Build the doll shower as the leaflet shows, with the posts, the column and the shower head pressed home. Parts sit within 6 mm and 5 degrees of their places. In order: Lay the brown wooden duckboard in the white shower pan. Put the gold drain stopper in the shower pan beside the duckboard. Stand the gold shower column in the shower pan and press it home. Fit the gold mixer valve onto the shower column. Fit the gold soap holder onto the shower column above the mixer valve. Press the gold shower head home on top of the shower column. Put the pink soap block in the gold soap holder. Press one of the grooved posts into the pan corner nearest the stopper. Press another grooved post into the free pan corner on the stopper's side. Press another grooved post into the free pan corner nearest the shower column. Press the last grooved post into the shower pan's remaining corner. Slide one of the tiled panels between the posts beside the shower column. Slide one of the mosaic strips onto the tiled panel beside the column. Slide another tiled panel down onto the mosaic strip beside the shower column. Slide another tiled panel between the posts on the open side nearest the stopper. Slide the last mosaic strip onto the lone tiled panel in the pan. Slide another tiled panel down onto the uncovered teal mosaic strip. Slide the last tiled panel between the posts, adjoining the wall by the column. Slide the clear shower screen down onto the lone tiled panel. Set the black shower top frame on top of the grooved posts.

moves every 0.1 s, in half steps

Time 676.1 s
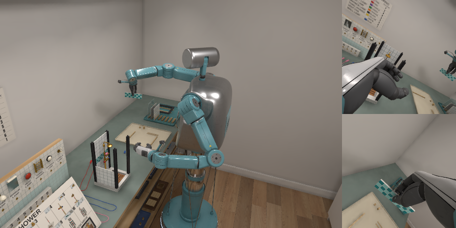C527 R438692693501600508509492599000t515541624i521554625m504554625e503641692 L472713554497526597600500504031t515477625i521430625m504430625e570703518

B493530494
B492535493
B491540492
Rt502512496i499493497 B490544491
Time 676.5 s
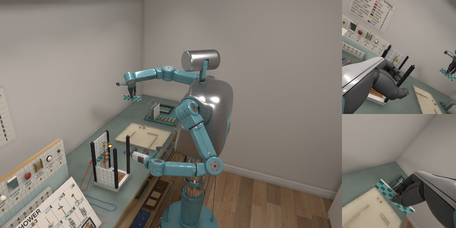C527 R438692679501600508512492599000t515541624i521554625m504554625e503641677 L469713539499526597600500501031t515477625i521430625m504430625e566703502

B489549490
B488553490
B487556489
B486559488
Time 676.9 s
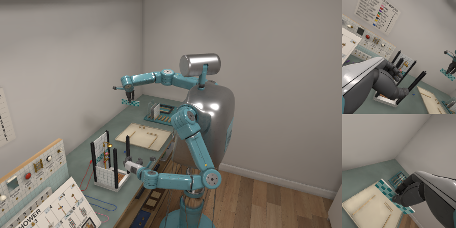C527 R437691659501600508515492599000t516541624i521554625m504554625e502641655 L464713517502526597600500498031t515477625i521430625m504430625e560703478

B486561488
B486564488
B485566487
B485568486
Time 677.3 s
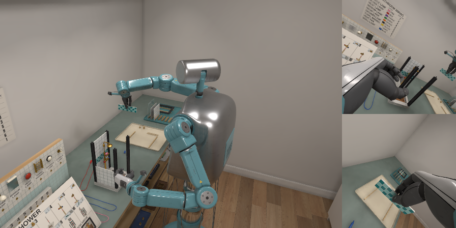C527 R435692634501600508519492598000t516541624i521554625m504554625e500641629 L456713492506526596600500494031t515477625i521430625m504430625e551703450

B485569486
B484569487
B484569487
B484569486
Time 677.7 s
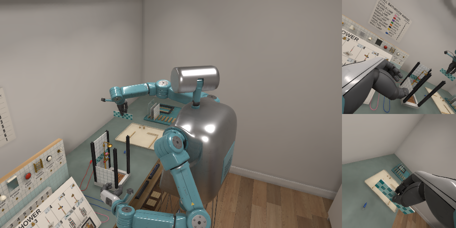C527 R432691608502600508523492597000t516541624i521554625m504554625e497641600 L447713465510526596599500490031t515477625i521430625m504430625e540703418

B485569486
B485568487
B485566487
B486563487
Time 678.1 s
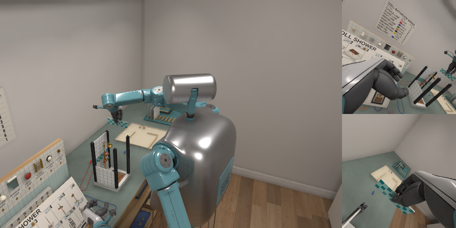C527 R428691582502600508527492596000t516541624i521554625m504554625e493641571 L437713439514526596599500485031t515477625i521430625m504430625e528703389

B487560488
B487558489
B487555489
Rm500495497 B488551490
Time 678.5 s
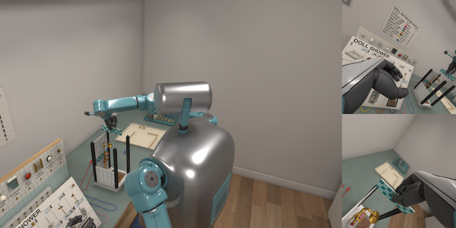C527 R424691561502600508531492595000t516541624i521554625m504554625e488641547 L428713417517526595598500482031t515477625i521430625m504430625e516703363

B489546491
B490542492
B492538493
B493533493
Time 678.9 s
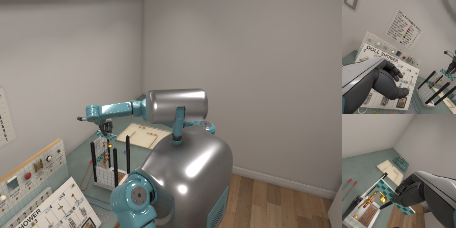C527 R420691546503600508533492594000t516541624i521555625m504554625e484641529 L421713402520526595598500480031t515477625i521430625m504430625e507703345

B493528494
B494523496
B496517497
B498511498
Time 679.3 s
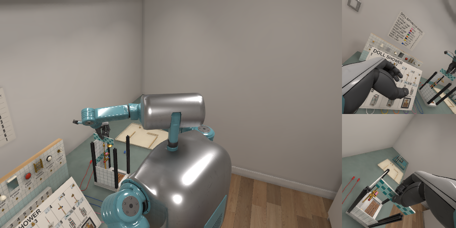C527 R419691538503600508534492594000t516541624i521555625m504554625e481641520 L417713395521526594598500478031t515477625i521430625m504430625e502703335

B499506499
hold
hold
hold
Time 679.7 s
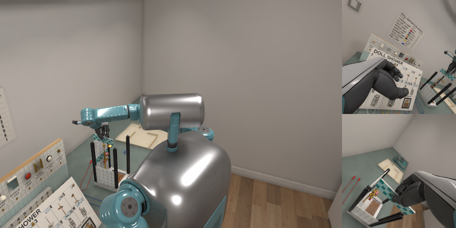C527 R418691538503600507534492594000t516541624i521555625m504554625e481641518 L417713394521526594598500478031t515477625i521430625m504430625e501703334

hold
hold
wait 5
R500502500
R500504500498498501500
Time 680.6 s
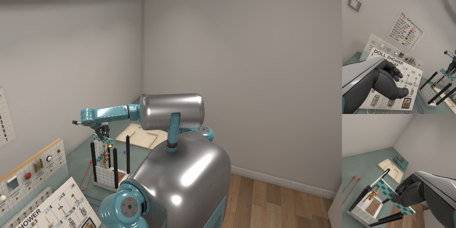C527 R418692537503600507534492594000t516541624i521555625m504554625e481641518 L417713394521526594598500478031t515477625i521430625m504430625e501703334

R500506502498494501500
R500506502498492501500
R500508502495494503500
R500510502495494503500
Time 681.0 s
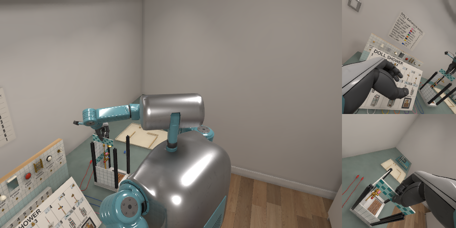C527 R418693538500600505530496595000t516541624i521555625m504554625e482641521 L417713394521526594598500478031t515477625i521430625m504430625e501703334

R500510502495494503500
R500508502498494501500
R500508500498496501500t500512496i499492497m501496498
R500508500
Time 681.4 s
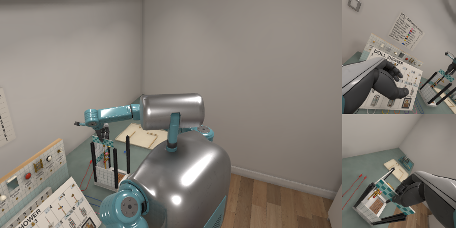C527 R418695538499600503526498596000t516541625i521554625m504554625e484642523 L417713394521526594598500478031t515477625i521430625m504430625e501703334

R500508500
R500508500
R500506500
R500504500
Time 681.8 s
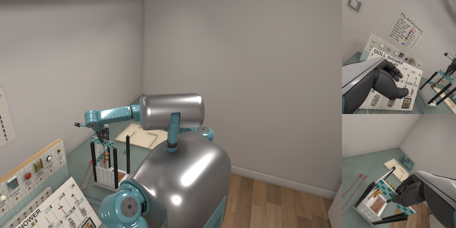C527 R418697538499600502526498596000t516541625i521555625m504554625e484643523 L417713394521526594598500478031t515477625i521430625m504430625e501703334

hold
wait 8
R500502500
R500504500
R500506500
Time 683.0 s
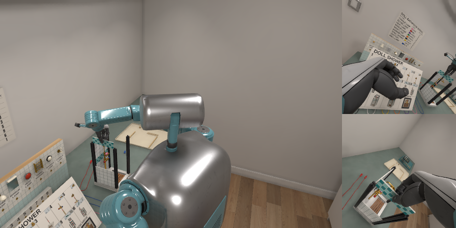C527 R418697538499600502526498596000t516541625i521555625m504554625e484643523 L417713394521526594598500478031t515477625i521430625m504430625e501703334

R500506500
hold
Rm500497499
hold
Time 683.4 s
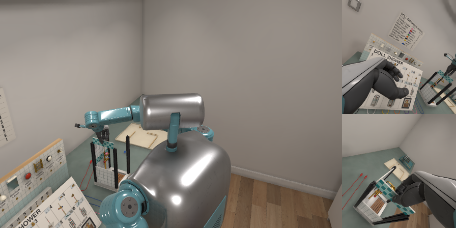C527 R418698538499600502526498596000t516541625i521555625m504554625e484644523 L417713394521526594598500478031t515477625i521430625m504430625e501703334

hold
hold
R500502500
R498506500
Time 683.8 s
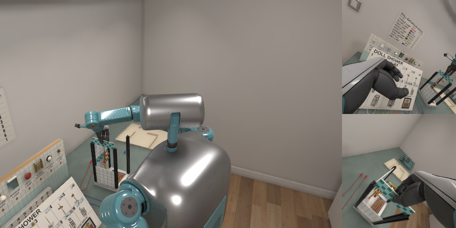C527 R418698538499600502526498596000t516541624i521555625m504554625e484644523 L417713394521526594598500478031t515477625i521430625m504430625e501703334

R498512500
R500516500
R500524500
R500530500
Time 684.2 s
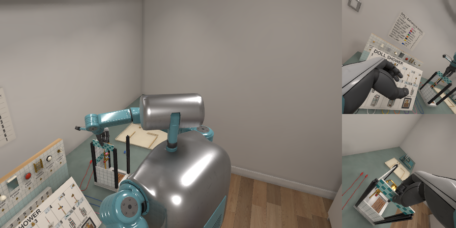C527 R418703538499600502526498596000t516541624i521555625m504554625e484646523 L417713394521526594598500478031t515477625i521430625m504430625e501703334

R500534500
R502536500
R500536500
R500536500
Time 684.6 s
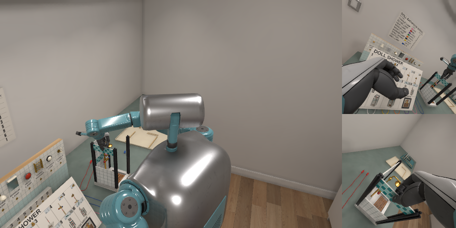C527 R418710538499600502526498596000t516541624i521555625m504554625e483650522 L417713394521526594598500478031t515477625i521430625m504430625e501703334

R500534500
R500536500
R498536500e494512490
R500536500
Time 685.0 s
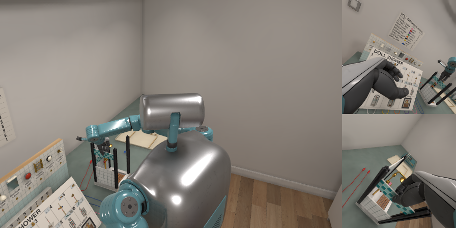C527 R418718538499600502526498596000t516541624i521555625m504554625e483654521 L417713394521526594598500478031t515477625i521430625m504430625e501703334

R500534500
R500536500
R500536500
R500534498
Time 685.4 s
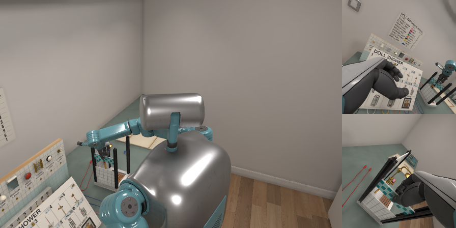C527 R418725538499600502526498596000t516541624i521555625m504554625e482658519 L417713394521526594598500478031t515477625i521430625m504430625e501703334

R500534500
R500536500
R500536498
R500534498
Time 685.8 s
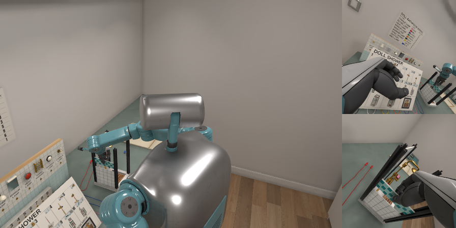C527 R418733538499600502526498596000t516541624i521555625m504554625e481663516 L417713394521526594598500478031t515477625i521430625m504430625e501703334

R500526500
R500518500
R500510500
hold
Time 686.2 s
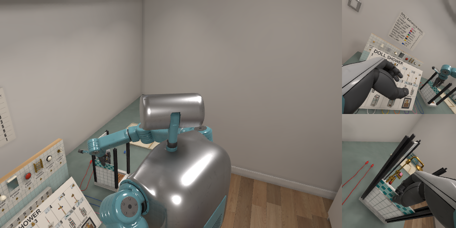C527 R418736538499600502526498596000t516541624i521555625m504554625e481665515 L417713394521526594598500478031t515477625i521430625m504430625e501703334

hold
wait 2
R500502500
R500506500
R500508500
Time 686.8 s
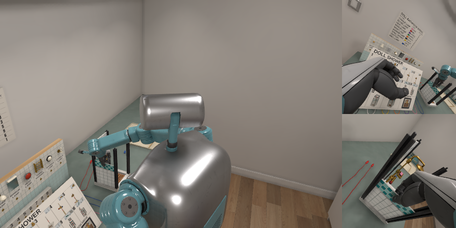C527 R418737538499600502526498596000t516541624i521555625m504554625e481666514 L417713394521526594598500478031t515477625i521430625m504430625e501703334

R500508502
R500508502
R500506500
R500500500
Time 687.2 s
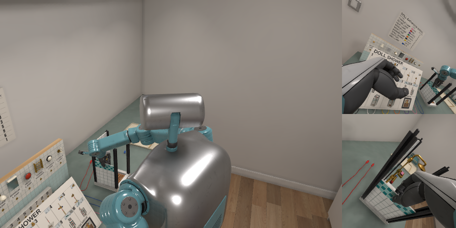C527 R418738538499600503526498596000t516541624i521555625m504554625e481667514 L417713394521526594598500478031t515477625i521430625m504430625e501703334

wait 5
Rt501510497i500493498
Rt500504499i500497499m500499499
Rt500499500i500501500m500501500
hold
Rt500498500i500502500m500502500
Rt500498500i500502500m500503500
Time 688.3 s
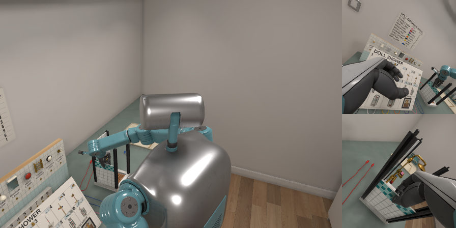C527 R418738538499600502526498596002t516539625i521556625m504556625e481667514 L417713394521526594598500478031t515477625i521430625m504430625e501703334

Rt500496500i500504500m500504500
hold
Rt500497500i500501500
hold
hold
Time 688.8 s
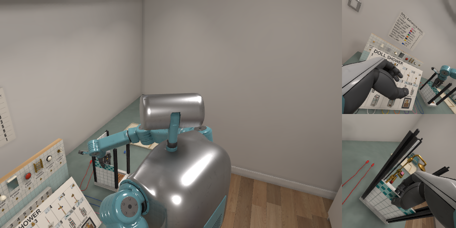C527 R418738538499600502526498596010t515535625i521559625m504560625e481667514 L417713394521526594598500478031t515477625i521430625m504430625e501703334

hold
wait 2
R500496500
R500494500
R500488500
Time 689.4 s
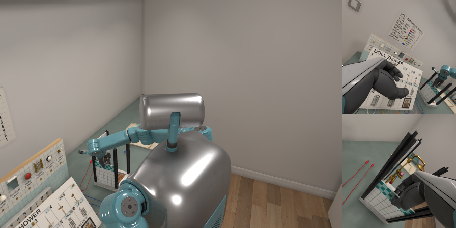C527 R418738538499600502526498596010t515534625i521559625m504560625e481666514 L417713394521526594598500478031t515477625i521430625m504430625e501703334

R500484500
R500478500
R500474500
R500462500
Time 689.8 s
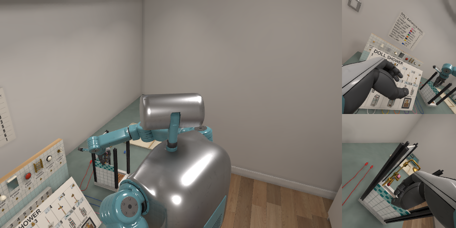C527 R418733538499600503526498596010t515534625i521559625m504560625e482664516 L417713394521526594598500478031t515477625i521430625m504430625e501703334

R500452500
R502444500
R502440500i500501500
R501438502
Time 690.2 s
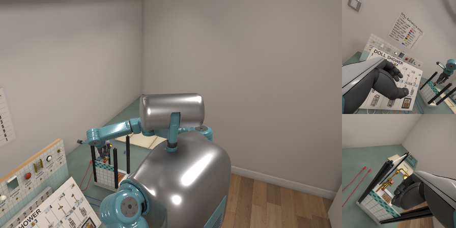C527 R418720538499600503526498596010t515535625i521559625m504560625e483658520 L417713394521526594598500478031t515477625i521430625m504430625e501703334

R500438500
R500438502t500499500e500460508
R500438500m500501500
R500438502
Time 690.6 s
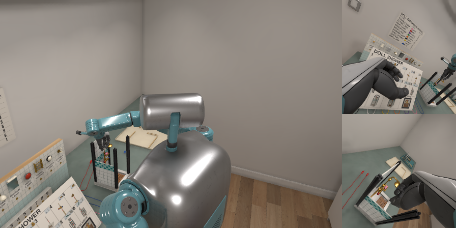C527 R418707538499600503526498596011t515534625i521560625m504560625e484650522 L417713394521526594598500478031t515477625i521430625m504430625e501703334

R501442502
R503448507
R502456509
R503470507
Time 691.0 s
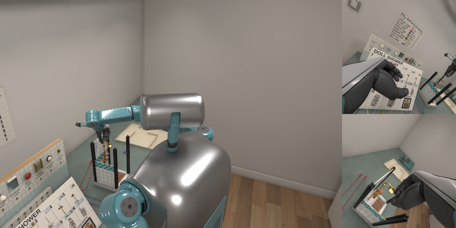C527 R418696539499600502526498596011t515534625i521560625m504560625e485644524 L417713394521526594598500478031t515477625i521430625m504430625e501703334

R501480502
R500490500
hold
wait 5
B500499500
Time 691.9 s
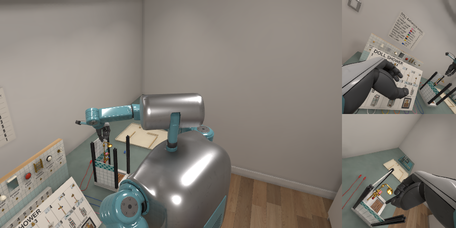C527 R419694540499600502526498596011t515534625i521560625m504560625e485643524 L417713394521526594598500478031t515477625i521430625m504430625e501703334

B501495501
B503489502
B505483504
B506477505
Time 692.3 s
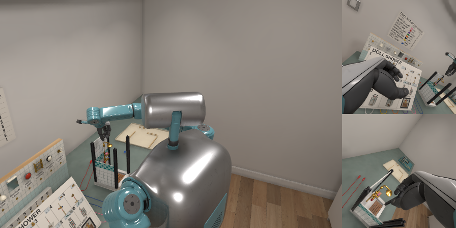C527 R419694542499600503526498597011t515534625i521560625m504560625e486643528 L418713396521526594598500479031t515477625i521430625m504430625e503703338

B507472506
R501500502 B508467507
B510462508
B511457509
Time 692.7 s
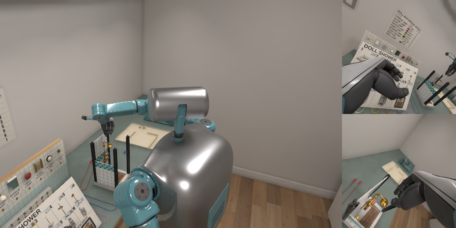C527 R422694555499600503524498597011t515534625i521560625m504560625e489643541 L424713409518526595598500481031t515477625i521430625m504430625e510703352

B512453509
B513449510
B514445511
B515442512
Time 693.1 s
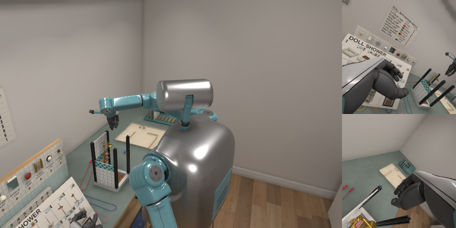C527 R426694574499600503521498598011t515534625i521560625m504560625e493643563 L432713428515526595599500484031t515477625i521430625m504430625e521703374

B516439513
B517436514
B518434514
B518433514
